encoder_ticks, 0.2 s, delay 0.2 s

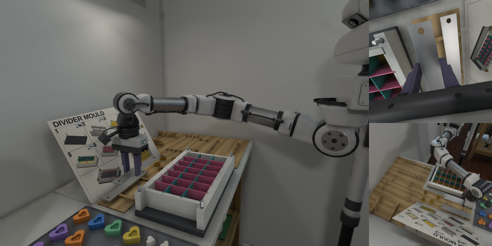R joints 13 100 -87 68 -82 96 -33, 821 236 91, 0 0 -100, 100 0 0, 35. Torso joints 580. Base. Camera 401 711 397, 42 -88 -24, -91 -42 -3
2191,3186,1059,2823,1119,3144,1667,35,580,0,0,2048

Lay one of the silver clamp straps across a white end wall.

2180,3221,1076,2806,1142,3177,1720,0,580,0,0,2048
